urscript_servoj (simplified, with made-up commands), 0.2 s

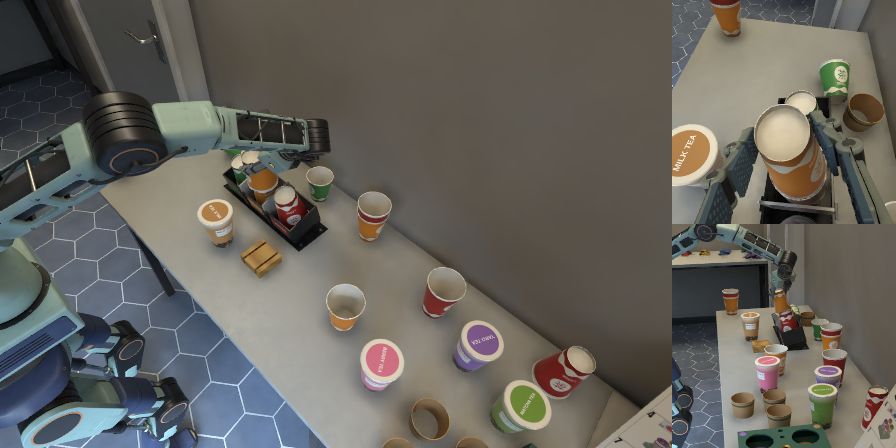R joints 33 56 24 67 25 78 -138, 609 -6 226, -4 74 -67, 93 28 25, 58. Torso joints 406. Base. Camera 175 -659 915, 49 40 -78, 69 -72 6
servoj([0.5772, 0.9810, 0.4275, 1.1776, 0.4421, 1.3606, -2.4091])
rq_move(148)
set_torso([0.406])
set_base([0.000, 0.000, 0.0000])

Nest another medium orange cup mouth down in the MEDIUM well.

servoj([0.5502, 1.0753, 0.4169, 1.1079, 0.4177, 1.3436, -2.4295])
rq_move(149)
set_base([0.000, 0.000, 0.0002])
